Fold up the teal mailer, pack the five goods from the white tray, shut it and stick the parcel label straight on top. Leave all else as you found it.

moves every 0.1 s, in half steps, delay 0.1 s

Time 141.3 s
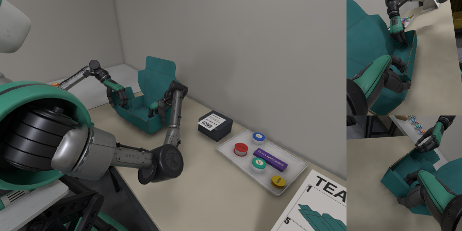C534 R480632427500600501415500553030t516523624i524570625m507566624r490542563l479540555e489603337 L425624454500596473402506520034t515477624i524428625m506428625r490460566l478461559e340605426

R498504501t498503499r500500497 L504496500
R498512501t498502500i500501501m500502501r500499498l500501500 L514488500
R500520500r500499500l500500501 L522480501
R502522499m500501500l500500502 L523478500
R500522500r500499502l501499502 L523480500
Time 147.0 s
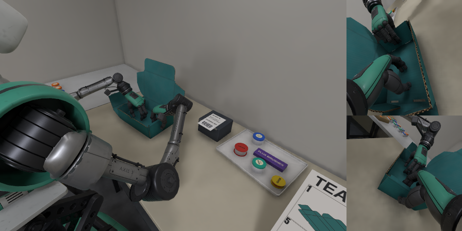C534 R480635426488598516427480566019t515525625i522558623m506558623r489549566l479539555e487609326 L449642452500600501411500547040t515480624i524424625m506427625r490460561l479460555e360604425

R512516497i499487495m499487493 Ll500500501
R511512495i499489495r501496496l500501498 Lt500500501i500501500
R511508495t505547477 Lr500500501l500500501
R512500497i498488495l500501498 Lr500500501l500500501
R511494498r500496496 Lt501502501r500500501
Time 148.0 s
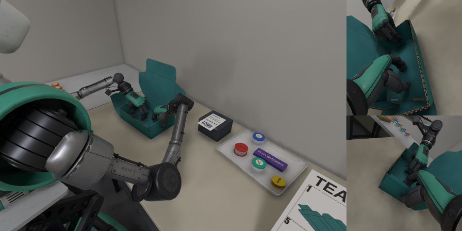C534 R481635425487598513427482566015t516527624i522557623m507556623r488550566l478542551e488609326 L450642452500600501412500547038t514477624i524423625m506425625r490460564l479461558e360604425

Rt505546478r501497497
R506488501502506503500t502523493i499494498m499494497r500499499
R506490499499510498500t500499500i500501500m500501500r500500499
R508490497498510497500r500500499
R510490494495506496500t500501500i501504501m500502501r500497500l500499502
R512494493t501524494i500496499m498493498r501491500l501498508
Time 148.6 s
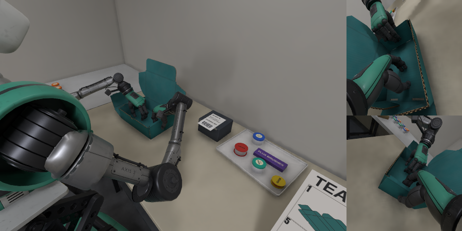C534 R482633424491599511430486570020t515526625i523561624m507561624r488550566l478541551e489608325 L450642452501600501412500547038t514477624i524423625m506424625r490460564l479461558e360604424

R511498495497502499500t504540485i499487496m498485494r501492499l501498505
Rt506546476i497479491m498478488r501496497l500500501
Rr500500497l500500498
R504502502498502501500t505540477i498481491m499480488r500501498l501501498
R504500502497502499500i499482492r500500498l501501498
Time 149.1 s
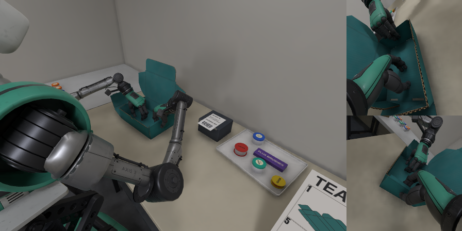C534 R483633423493599510429488570005t515538623i522558624m505558624r489546562l479540555e489608325 L450642452501600501412500547038t514477624i524423625m506425625r490460564l479461558e360604424

R503500505497502499500t506538479l500501498
R503500505497502499500l500500498
R503500505497502499500
R503502505496500498500t506537479r500499499l500501498
R501502506496500498500
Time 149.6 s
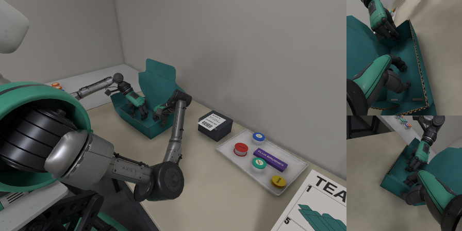C534 R483633422495600507429492570004t515539623i521557624m504557624r489546560l479541552e490607326 L450642452501600501412500547038t514477624i524423625m506425625r490460564l479461558e360604424

R501502506496502498500
hold
Rt505536479r500499499
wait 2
Rt503527487i499488495m501486493
R500502504502502503500t501503500i502504501m502501500r501495507l500498509
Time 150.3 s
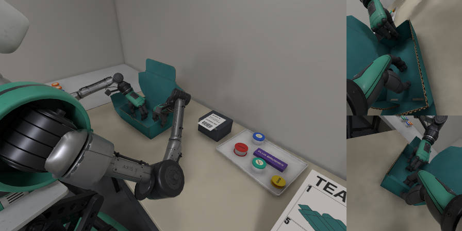C534 R483633422496600505429494571004t514538623i521557624m505557624r489545559l478541551e490607326 L450642452501600501412500547038t514477624i524423625m506425625r490460564l479461558e360604424

R502502503507502507500t502513497i501499500m501496499r501496505l501498507
R501502502512500511500t503524490i500493497m500490495r500498501l500499503
R503506501513500513500t504529487i499489496m499487493r500500497l501501498
R503506501511500514500i499489496m499487493r500500497
R500506504506500510500r500501497l501501498
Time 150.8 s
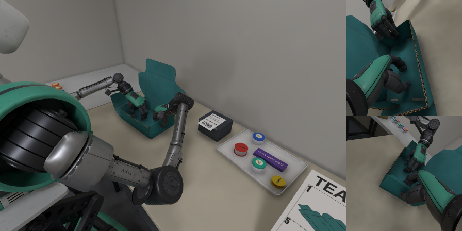C534 R483632422488598515431481570004t515539624i523558624m506557624r490542561l479540555e488609323 L450642452501600501412500547038t514477624i524424625m506425625r490460564l479461558e360604424

Rl500500498
Rl500500498
R499508506r500501498l500500498
R499514506
R499522506
R499530506r500499498l500501499
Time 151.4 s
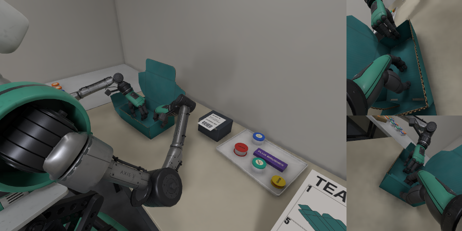C534 R483633422487598516431479569004t515539624i523557624m506557624r490545558l479541552e488609322 L450642452501600501412500547038t514477624i524424625m506425625r490460564l479461558e360604424

R499536506
R499538506t503526489i499492497m499490495l500501499
R498540504t502519493i499494498m500492497r500499499
Rt500507498i500498499m500497499r500499500
Rt500499500i500501500m500501500r500500501l500499501
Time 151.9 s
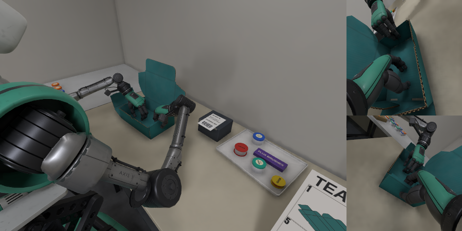C534 R483633423488598518431479569004t516538624i523557624m506557625r490545558l478542551e488609322 L450642452501600502411500547038t513477624i524424625m506425625r490460564l479461558e360604424

Rt500499500i500501500
Rt500501499r500500501
R499540503t500502499i500501500m500501500r500500501
R501540502491500501500t500500499i500503500m500503500
R501540502486500497500t500499499i500504500m500504499
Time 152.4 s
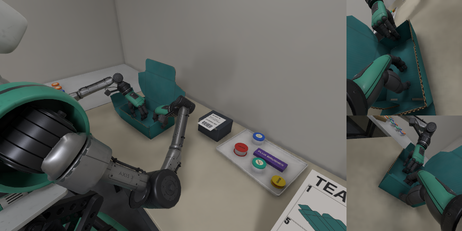C534 R483633423488597519431478569011t516534624i523560624m506560625r490545557l478541552e488610322 L450642452501600502411500547037t513476624i524424625m506425625r490460564l479461558e360604424

R502542499481500495500i500504500m500504499
R503542498480500494500t499494500i500507501m500505500r500500504l500500502
R505544497478500490500t499493501i500509501m500506501r500498506l501499503
R504544495476500491500t499495501m500505501r500496511
R506546494474500492500t500497501i500502501m500504501r500497510l501498503
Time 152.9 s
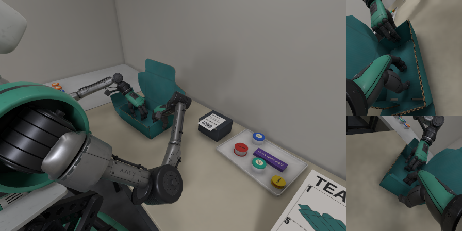C534 R483633423499599510430492571028t515527624i523571625m506569625r490542557l478540554e489607324 L450642452501600502411500547037t513476624i524423625m506424625r490460564l479461558e360604424

R505546497477500493500t500499500i500497500r500496512l501498503
R503548498479500497500i500495500m501500500r500498512
R503548498483500499500r500499513l501500502
Ri500496500m500497500r500501513
hold
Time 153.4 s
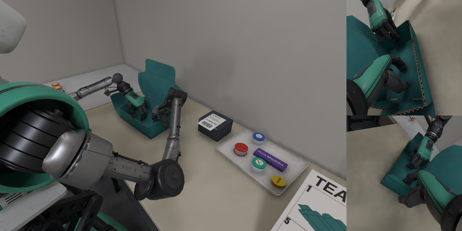C534 R484633422505600505430500571028t515526624i524568626m507570625r491537561l479538558e490606326 L450642452501600502411500547037t513476624i524423625m506424625r490460564l479461558e360604424

Rm499497500r499503512l500501501
Rt500502500m500497499r499504509l500501502
R505546497487500506500t500504500i500498499m500499499r499503505
R504544495488500507500r500503504l500500501
R502540496t500504500i500499500
Rt500504500m500501500
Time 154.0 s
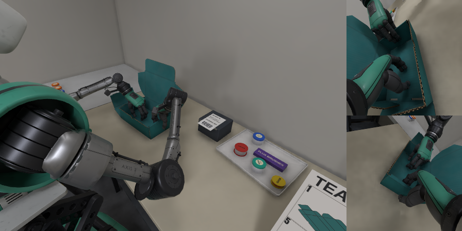C534 R483633423504600505430499571023t515530624i524568625m506568625r490540561l478539560e490606326 L450642452501600501412500547037t513476624i524424625m506424625r490460564l479461558e360604424

R503538498i500499500
R505536497t500504500i500500499
hold
R505534497t500503500
R505534497491500505500t500503500i500501500
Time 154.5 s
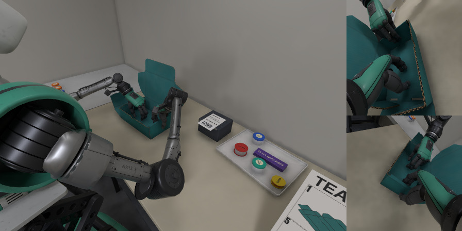C534 R483633422503600504430500571018t515535624i524568625m506569625r490540560l478539560e490606327 L450642452501600501412500547037t513476624i524424625m506425625r490460564l479461558e360604424

Rt500503500
Rt500503500
R503534498t500503500i500501500
Rt500502500
Rt501509497i499496500m500496499r500500504l501500499
Rt503524489i498488497m499488496r500500502l501500497
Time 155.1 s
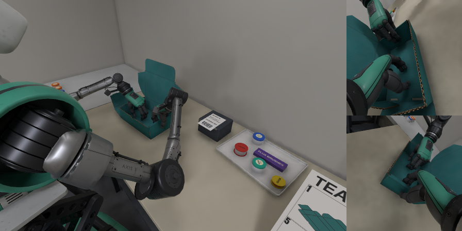C534 R483633422503600504430499571016t515539625i524570625m506569625r490540561l478539560e490606326 L450642452501600501412500547037t513476624i524424625m506425625r490460564l479461558e360604424

Rt505536478i498481494m499482492r499501500
R503532498t506539475i498480493m499481492r499501498l501500497
R504530500t506540475i498481493m499482492r500501498l501501497
R506528499
R506524499r500499499l500500498
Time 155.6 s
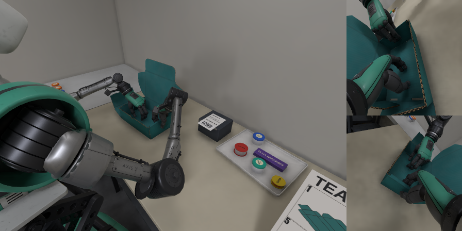C534 R483633422503600503429500571006t515541624i523562624m505562623r490544557l479540555e490606327 L450642452501600501412500547037t513476624i524424625m506425625r490460564l479461558e360604424

Rl500500498
R506522499
hold
R506522499496502505500i498486494r500499499l500501498
hold
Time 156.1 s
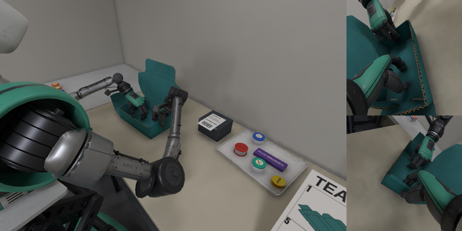C534 R483633422504600502428502570004t515541623i523561623m505561623r489545557l478540552e490606328 L450642452501600501412500547037t513476624i524424625m506425625r490460564l479461558e360604424

hold
R504526500t505534481i499489496m501490495l500501499
R504532500t504528486i499492498m501493497
R503536498496504505500t503525488i499494498m500495498
R503540498t502522490i499496498m499496498l500501500
R503542498493504504500t502520491i499497499m500497499
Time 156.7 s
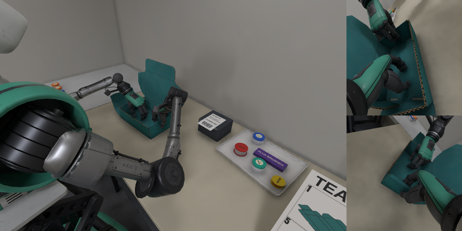C534 R483633423504600502429501570006t516540624i523561624m506561623r489544556l478541551e490606328 L450642452501600501412500547037t513476624i524424625m506425625r490460564l479461558e360604424

Rt502519492m500498499
R505544497492504503500t502518493i500498500
Rm500499499
R505544497t501517494i500499500
Rm500499500
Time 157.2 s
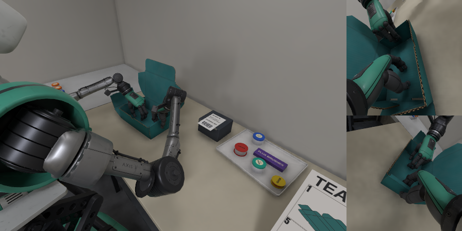C534 R483634423506600501429503571007t516539624i523561624m506561623r490544556l478542551e490605328 L450642452501600502412500547037t513476624i524424625m506425625r490460564l479461558e360604424

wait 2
R505544497492502505500t501514495i500501500m500501500
Rt501512496
R505546497492502505500t500510497i500502501m500502501
Rt500509497i500502500m500502501
R505544497491502505500t500509497i500502500m500502501
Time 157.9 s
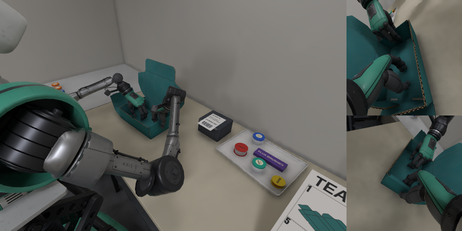C534 R483634423507600500429504570010t516538624i523563625m506563624r490544555l478542551e490605329 L450642452501600502412500547037t513476624i524423625m506424625r490460564l479461558e360604424

Rt500509497
Rt500509497
Rt500509497i500501500m500501500
hold
Rt500508497
Rr500499503l501499501
hold
Rt500508498
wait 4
R509542492495502508500r500500503l500500501
R511542491496502509500t500502499i501500501m500501501r500499504
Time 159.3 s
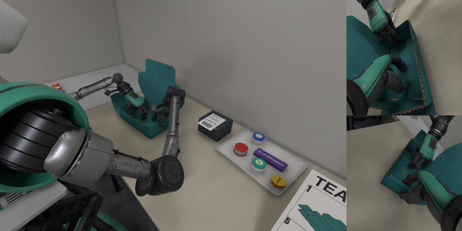C534 R483634423507600500429505571013t516537624i523565624m506565624r490543554l478541551e490605328 L450642452501600501412500547037t513476624i524423625m506424625r490460564l479461558e360604424

R511544491497502511500t499493500i501502501m500502501r500499507l501498505
R513544490498502513500t499490500m500502501r500497511l501498507
R513546490498502513500t499490500r500497512
Rt500494500r500498513l501500504
R509550492490502506500t500498500r500499513
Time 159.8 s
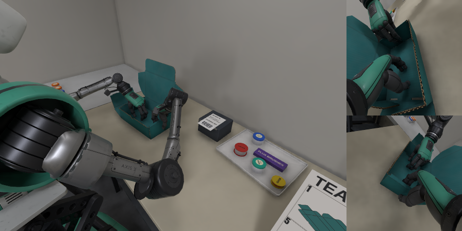C534 R483633423502600507429497570025t515527624i524567625m506567625r490541557l478539558e490606326 L450642452501600502412500547037t513476623i524424625m506424625r490460564l479461558e360604424

R509552492485504502500
Rr500500513
Rr500500513
Rr500500514
Rr500501514
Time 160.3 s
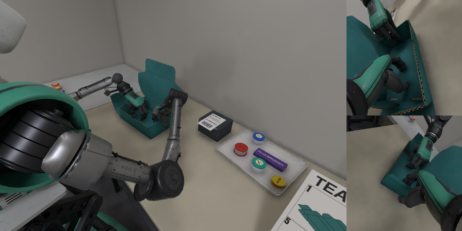C534 R484633422504600506430498571026t515526624i524567625m506567625r490540561l479539560e490606325 L450642452501600502412500547037t513476623i524424625m506424625r490460564l479461558e360604424

R507554496t500503500i500498500m500498500r500501509
R505550497t500505500i500496500m500496500r500501505
R504546500t500505500i500496500m500495500r500501504
R504540500t500505500i500495500m500495500
R504534500487500506500t500504500i500495500m500495500
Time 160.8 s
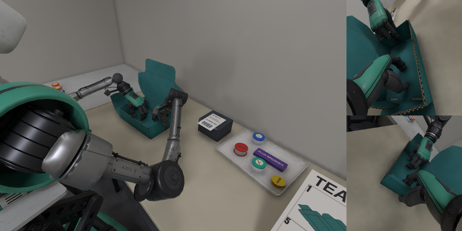C534 R483633423504600506430499571017t515531624i524563625m506563625r491540560l479539560e490606326 L450642452501600502412500547037t513476623i524424625m506424625r490460564l479461558e360604424

R503530501t500504500i500495500m501500500
R503526501t500504500i499500500m500501500
R503526501t500504500
R503524501t500505500
R501524502t500505500
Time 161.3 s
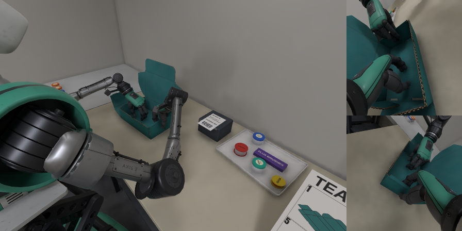C534 R483633423503600503430499571010t515537624i523562626m506562626r491540561l479539560e490606327 L450642452501600501412500547037t513476624i524424625m506425625r490460564l479461558e360604424

Rt500501500i500498500m500499500
R501522502t502516493i499490497m500491496r499501504l500500499
Rt504532483i498483493m499484492r499501501l500500497
R501518502t506541474i497478490m499479489r499501499l501500497
R499514503495500503500m499481490r500501498
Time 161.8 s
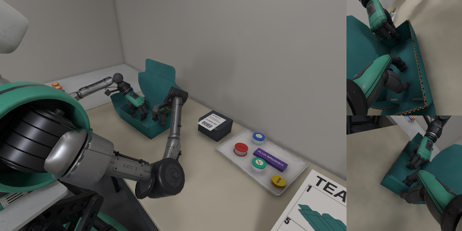C534 R483633423502600503430500571004t515540624i524559625m506559624r490541560l478539558e490606327 L450642452501600501412500547037t513477624i524424625m506425625r490460564l479461558e360604424

R500510504496500505500t506540475r500501498l501501497
R501504502r500501498
R501500502r500501498l500500498
R499496503t506542474l500500498
hold
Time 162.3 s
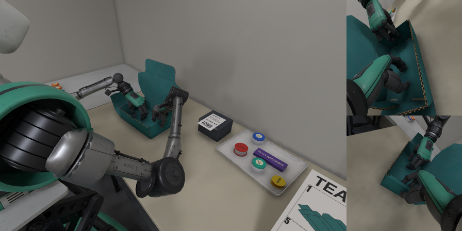C534 R483633423501600501430500571003t515539624i528557624m501557623r490543557l479540554e490606328 L450642452500600501412500547037t514477624i524425625m506425625r490460564l479461558e360604425

hold
Ri492481491m504483491r500500499l500501498
R501500502
R501506502i492480490m502484492
R501514502496498498500i491479489m497487493l500501499
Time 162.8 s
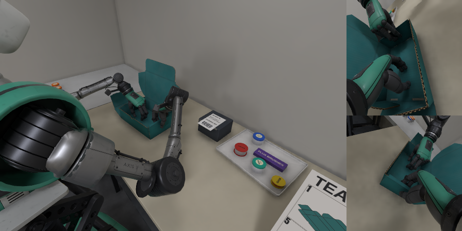C534 R483633423501600501430500572003t517539624i528557625m509557623r490543556l478541552e490606328 L450642452500600501412500547037t514477624i524425625m506425625r490460564l479461558e360604425

R503520501495498496500
R504528500492500495500i498481491m498486493
R506534501492500495500m500485492
R507540500491500494500t506540475i501480491m499483491
R509542499492502495500
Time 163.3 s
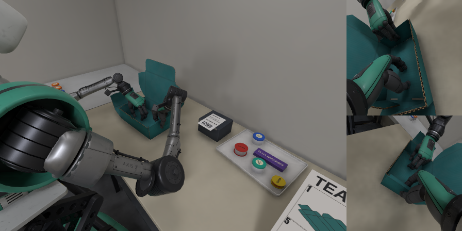C534 R483633422504600499429504571002t516540624i516557624m507557623r490543555l478542551e490605329 L450642452501600502412500547037t514476624i524424625m506425625r490460564l479461558e360604424

R509544499492502498500
hold
R509544499493500500500
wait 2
Rt505538477i502482492m497484492
R508546497t504535480i502484493m497486493
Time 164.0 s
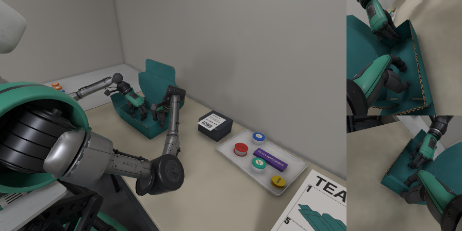C534 R483634422506600498430506571003t516540624i518557624m508558623r490543555l478542551e490605329 L450642452501600502411500547037t514476624i524424625m506424625r490460564l479461558e360604424

R508548497t503533483i501485494m498487494
Rt503531484i498486494m499488495
R508548497t502530486i499487495m499489496
Rt502529486
Rt502528487i499488496m498490496
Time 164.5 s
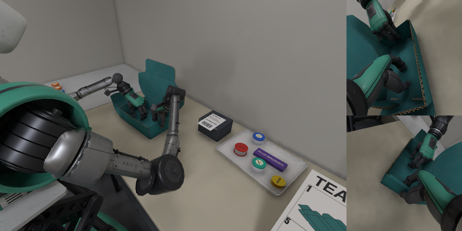C534 R483634423507600498430506571003t517540624i522558624m507558623r490543554l478542551e490605329 L450642452501600502411500547037t514476624i524424625m506424625r490460564l479461558e360604424

hold
Rt501526488i499489496m499491496
Rt501523490i499490496m499492497
Rt501521491i499491497m499493498
Rt500520492i499492497m499494498
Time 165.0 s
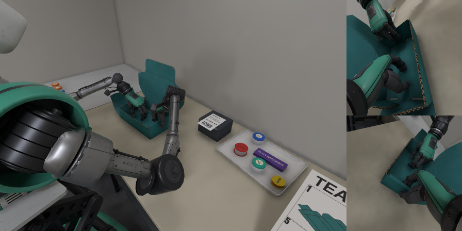C534 R483634423507600498430506571004t517539624i523558624m506558623r490543554l478542551e490605329 L450642452501600502411500547037t514476624i524424625m506424625r490460564l479461558e360604424

Rt500519493i499493498
Rt500518493
Rm500495498
Rt500518493i499494498
hold
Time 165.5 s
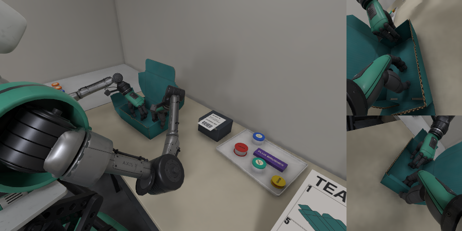C534 R483634423508600498430507571004t517538624i523557624m506557623r490543554l478542551e490605329 L450642452501600502412500547037t514476624i524424625m506424625r490460564l479461558e360604424

Rt500516494m500496499
Rt500514495i500495498m500497499
Rt500513496i500496499
Rt499512496m499498500
Ri499497499
R509544495t499512496
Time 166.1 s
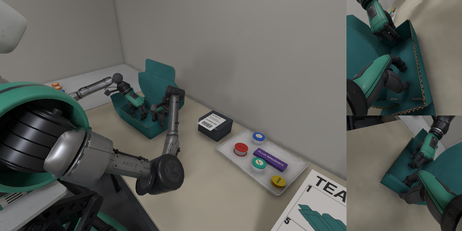C534 R483634423508600498430507571005t517538624i523557625m506558624r490543553l478542551e490605329 L450642452501600501412500547037t514476624i524424625m506424625r490460564l479461558e360604424

hold
Rt499511496
hold
Rt499510497i500498500m500499500
Rt499509498i500499500
R509544495t499508498m501500500r500500503
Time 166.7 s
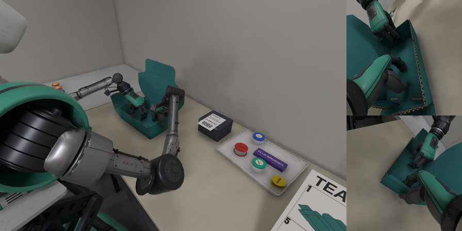C534 R483634423508600498429507570006t517537624i523558625m506558624r490543553l478542551e490605329 L450642452501600501412500547037t514476624i524424625m506424625r490460564l479461558e360604424

Rt499507498i500499500r500500504l501500501
Rm500501500
Rt499506498r500499505l501499502
R508544495r499499506
Ri500500499l501499502
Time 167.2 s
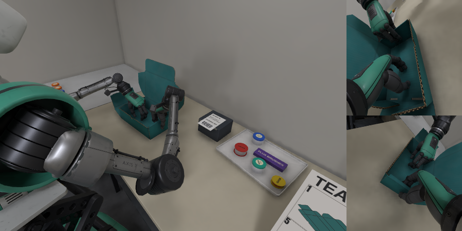C534 R483634423509600499429507571007t517537625i523558625m506559624r490542553l478541552e490605329 L450642452501600502412500547037t514476624i524424625m506424625r490460564l479461558e360604424

hold
hold
Ri500499500r500499507
Rt499504499i500499500r500499505
Rt500501500r500500502
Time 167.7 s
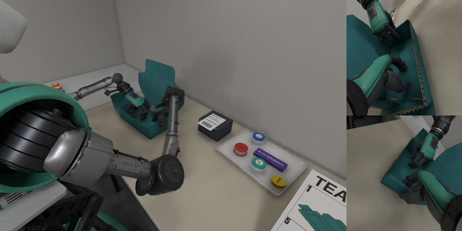C534 R483634423509600499430507571007t517537624i524559625m506559624r490542553l478540553e490605329 L450642452501600502412500547037t514476624i524424625m506424625r490460564l479461558e360604424

Rt500499500i500501500r500500501l500501500
R510544494493502507500t500499500m500501500r500500501l500501500
R511542491494502509500t500502500m500501500l500499500
R513540490495502510500t500501499i500501500r500500502l500499500
R513542490496502509500t500500499i500502500m500503500
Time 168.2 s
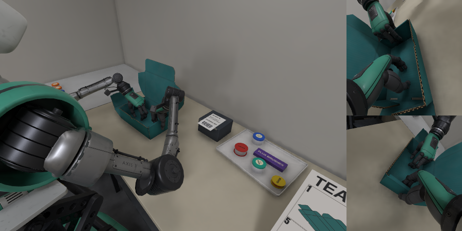C534 R483635423507600500429505570011t516534625i524560625m506560624r490542551l478540553e490605329 L450642452501600501412500547037t514475623i524424625m506424625r490460564l479461558e360604424

Rt500492499i500508500m500507500r500499506l501500502
Rt499492499i500507501m500506501r500498511l501499503
Ri500504501r500500513l501498503
R513544490t499498500r500499514l501499503
Rm500501500r500500518
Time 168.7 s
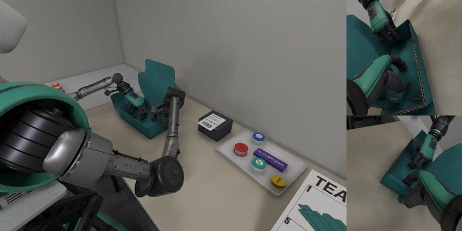C534 R483634423507600502429504571026t515525624i524567626m506566625r490542555l478538557e490606328 L450642452501600502412500547037t514476624i524424625m506424625r490460564l479461558e360604424

Rr500500518l501500502
Rt500501500r499501518
Rr499502517l500500501
Rr499503518
Rr499502517
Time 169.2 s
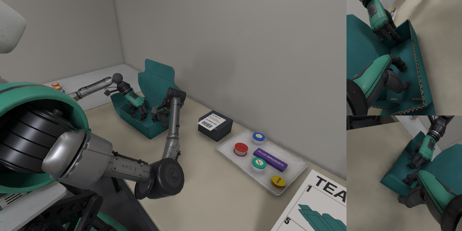C534 R483634423507600504430502571026t515526624i523567626m506567625r490540562l478538559e490606327 L450642452501600502411500547036t513476624i524424625m506425625r490460564l479461558e360604424

Rr499504517
R508552497
R506542499486500508500r499505516
R504532500
R502524503489500509500r500504514
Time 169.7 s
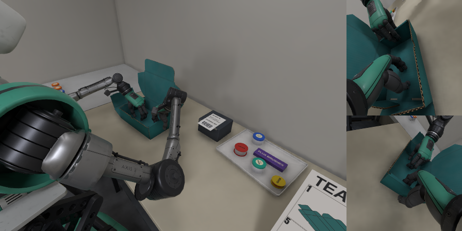C534 R484633422505600504430501571026t515526624i523567626m506567625r489540568l478539559e491606326 L450642452501600502412500547036t513476624i524425625m506425625r490460564l479461558e360604424

R499514506491500508500r500504512
R496506509493500507500
R496500512494498506500r499505509
Rr500503507
R500506504r500502503
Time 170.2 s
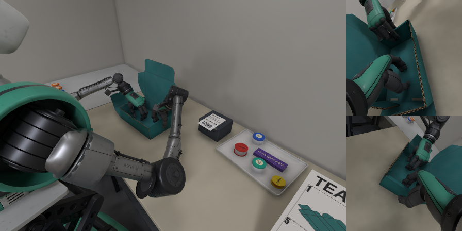C534 R483631423501600503430499571026t515526624i523567626m506567625r489544579l478539559e490606328 L450642452500600501412500547036t514477624i524425625m506425625r490460564l479461558e360604425

R502506503497500502500r500500499
Rr500499496
Rt500503500i500496500m500497500r501497490
R498506501498502501500t500504500i500494500m500496500r501496489
R497506499t500504500i500494500m500496500r500497491 L493528504
